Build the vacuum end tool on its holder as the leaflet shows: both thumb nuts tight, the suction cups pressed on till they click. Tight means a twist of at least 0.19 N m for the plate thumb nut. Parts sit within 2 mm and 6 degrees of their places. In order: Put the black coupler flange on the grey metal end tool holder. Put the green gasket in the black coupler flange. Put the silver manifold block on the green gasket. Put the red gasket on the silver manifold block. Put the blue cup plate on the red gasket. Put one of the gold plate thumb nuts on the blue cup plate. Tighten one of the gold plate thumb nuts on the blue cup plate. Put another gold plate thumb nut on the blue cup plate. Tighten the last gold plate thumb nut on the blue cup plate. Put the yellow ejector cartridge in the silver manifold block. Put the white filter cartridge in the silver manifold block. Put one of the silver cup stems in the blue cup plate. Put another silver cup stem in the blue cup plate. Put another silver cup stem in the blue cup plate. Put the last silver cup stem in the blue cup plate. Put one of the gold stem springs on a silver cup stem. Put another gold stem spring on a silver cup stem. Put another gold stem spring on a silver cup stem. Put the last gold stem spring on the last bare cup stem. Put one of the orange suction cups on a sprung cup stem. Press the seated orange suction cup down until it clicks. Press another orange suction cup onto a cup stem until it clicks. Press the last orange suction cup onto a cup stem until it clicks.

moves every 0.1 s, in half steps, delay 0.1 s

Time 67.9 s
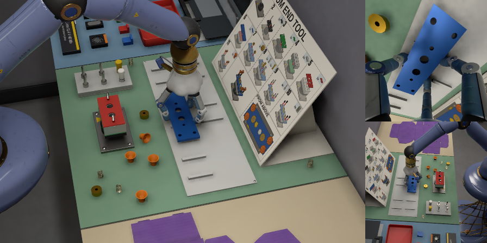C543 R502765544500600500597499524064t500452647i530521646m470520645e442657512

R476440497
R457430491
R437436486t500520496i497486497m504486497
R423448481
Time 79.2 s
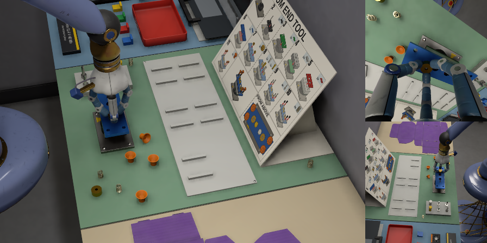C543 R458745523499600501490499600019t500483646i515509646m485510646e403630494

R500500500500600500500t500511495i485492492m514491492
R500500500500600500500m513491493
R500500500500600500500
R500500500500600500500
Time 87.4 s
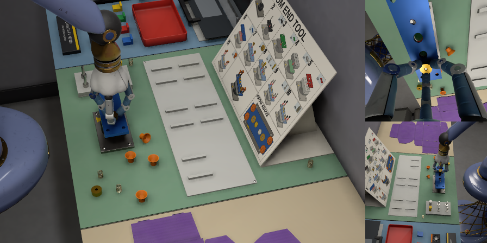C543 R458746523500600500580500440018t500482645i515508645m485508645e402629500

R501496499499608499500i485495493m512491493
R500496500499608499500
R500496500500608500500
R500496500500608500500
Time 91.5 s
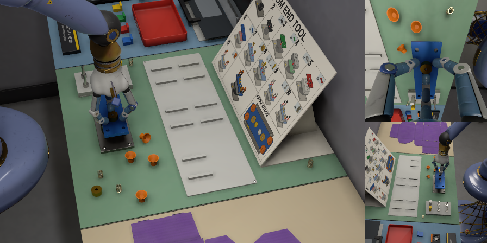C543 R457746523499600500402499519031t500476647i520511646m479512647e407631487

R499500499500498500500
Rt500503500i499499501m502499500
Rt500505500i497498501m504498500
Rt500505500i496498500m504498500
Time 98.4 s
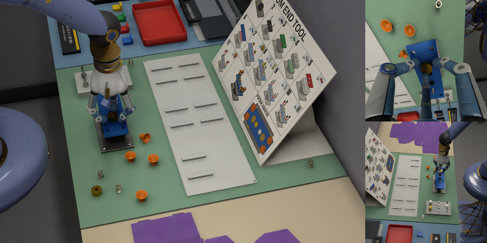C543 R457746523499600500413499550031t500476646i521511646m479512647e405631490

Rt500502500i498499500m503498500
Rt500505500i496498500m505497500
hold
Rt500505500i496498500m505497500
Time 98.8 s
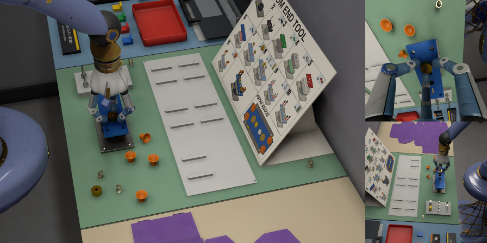C543 R457746523499600500413499550025t500479646i519510646m482510647e406631490

Rt500504500i496498500
Rt500502499i497499499m504498498
Rt500506496i491495495m510494494
Rt500511494i485492491m516491490
R500500500500508500500t500512494i485492491m516491490
R500498500500546500500t500509496i488494494m513492493
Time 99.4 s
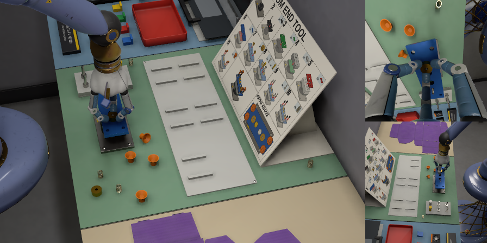C543 R457746523499600500414499550019t500483645i516509646m485509646e406631489

R500498500500586500500t500506497i490496495m510494494
R500498500499604499500t500507497i489496495m511493494
R500498500497610500500t500509496i487495494m513492493
R500498500500610500500t500510496i486494493m514491492
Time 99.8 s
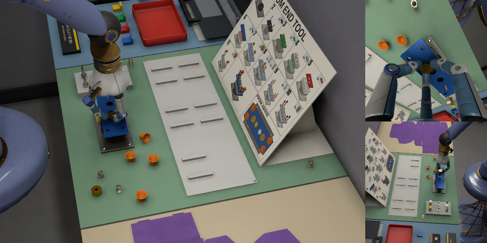C543 R457746523499600500463500593019t500483645i516508646m485509646e404630493

R500498500500608500500t500511495i485494492m515490491
R500498500500608500500
R501498499500608500500
R501498499500608500500
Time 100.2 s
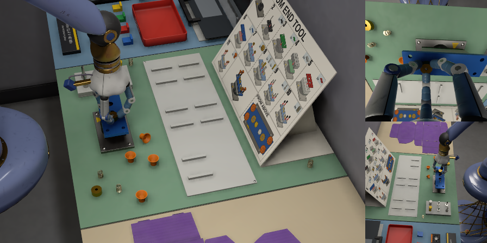C543 R458746523499600501534500594019t500483646i516508645m485509646e403630496

R500498500500608500500
R500498500500610500500
R501498499499608501500
R501498499499608501500
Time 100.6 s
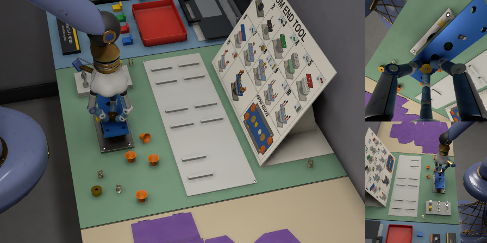C543 R458746523500600501593500537018t500483646i516508645m485509646e402629498

R501498499500608500500
R500498500499606499500
R500498500499608499500
R501498499500610500500e499498499
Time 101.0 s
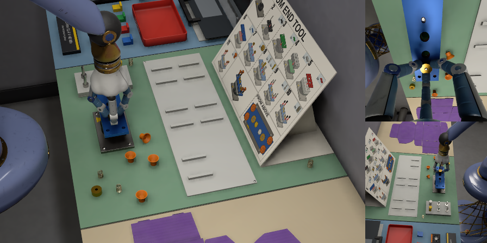C543 R458746523500600500585500447018t500483646i516508645m485508646e402629500

R500498497500608500500
R501498499499608499500
R500498500499608499500i485496493
R500498500500608500500
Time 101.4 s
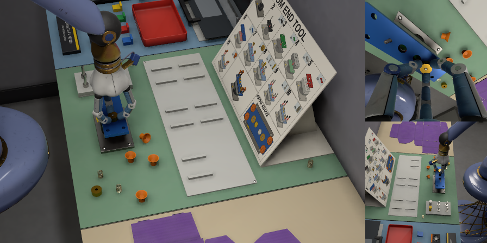C543 R458746523500600500527500404018t500483646i516508645m485508646e402629501

R500498500500608500500
R501498499500608500500
R501498499500600500500
R500498500499562501500
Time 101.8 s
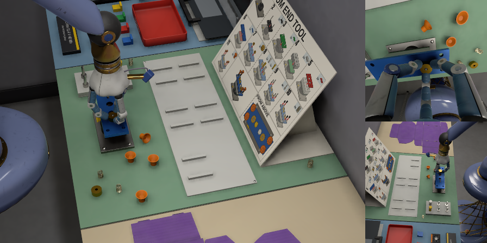C543 R457746523500600500447500415018t500483646i515509645m485508646e401629502

R500498500499520501500
hold
hold
R500498500499490499500t500505498i493497497m508495496
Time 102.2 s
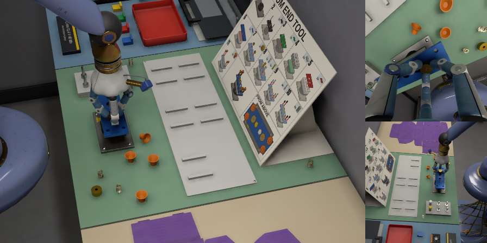C543 R458746523499600500426499433018t500483646i515509645m484508646e401629503

R500498500500476500500t500501500i499500500m501500500
R500498500500444500500t500499500i501500500m500501500
R500500500500414500500t500498500i502500500m499501500
R499500499500402500500t500498499i502501499m499501499
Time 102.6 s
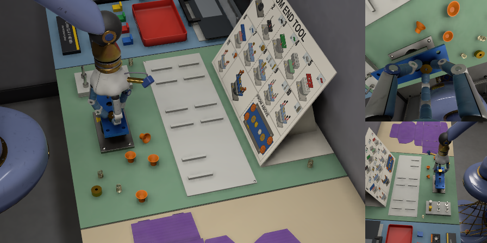C543 R458746523499600499443499418021t500482646i516510646m483509647e401629502

R500500497503398500500t500498500i503501500m498502500
R500500497503398500500t500498500i502501500m498502500
R499500499500400500500i501500500m499501500
R499500501500398500500
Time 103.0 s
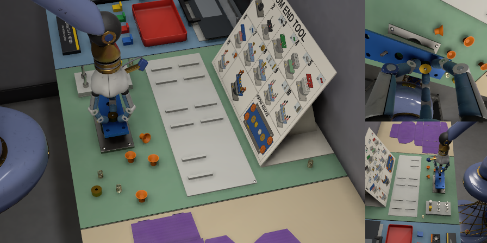C543 R458746523500600500526500404027t500479646i518510645m481510647e401629501

R501500501500400500500
R501498501500400500500t500499500i501501501m499501500
R500498500501398501500t500498500i502501501e505500486
R499500499501398501500
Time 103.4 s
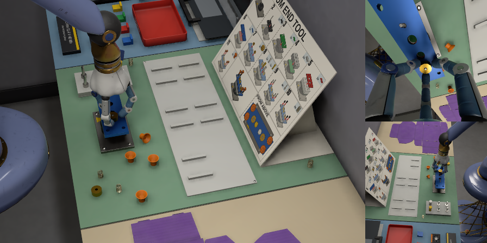C543 R458746523500600500587500450028t500478646i519511646m480511646e402629499

R501500499500398500500t500498501i502501501
R500500500500398500500
R499498501501400501500
R500500500501400501500
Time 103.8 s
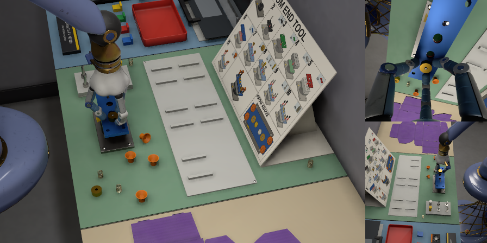C543 R458746523500600500599500517031t500476647i520512646m480511647e403629498

R500500500500400500500
R500500500501398499500
R499500499500398500500
R500500500500398500500
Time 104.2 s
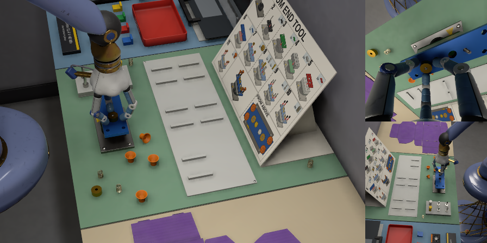C543 R458746523500600501558500581031t500476647i521512647m480511647e403629496

R501500501500400500500
R500500500500400500500e506504481
R500498500500398500500
R501498499501398501500
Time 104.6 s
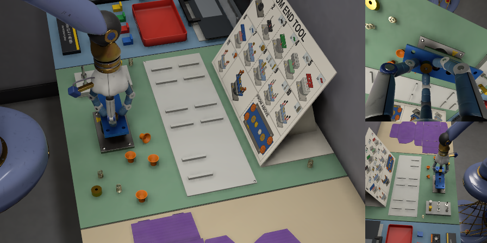C543 R458746523499600500475500597031t500476647i521512647m480511647e405630492

R500500500501398501500
R500500500500400500500
R500500500501408499500
R500500500501444499500
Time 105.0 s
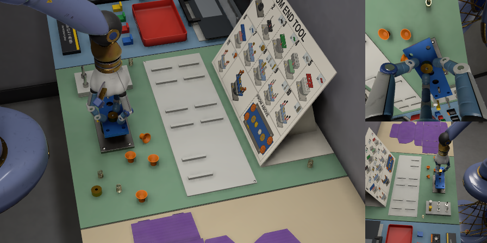C543 R458746523498600500419499558031t500476647i521512647m480511647e406631489

R500500500500480500500
hold
Rt500504500i497499500m502499500
Rt500506500i495498500m504498500
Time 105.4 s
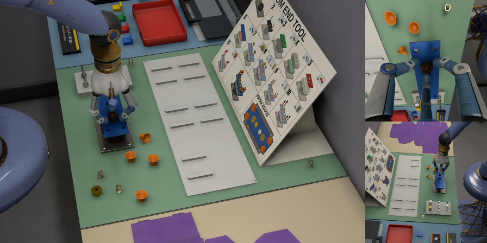C543 R458746523499600500407499535031t500476647i521512647m480511647e407631488

Rm504498500
Rt500505500i495497500m504498500
Rt500502499i498498499m502499499
Rt500505497i494496496m506497497
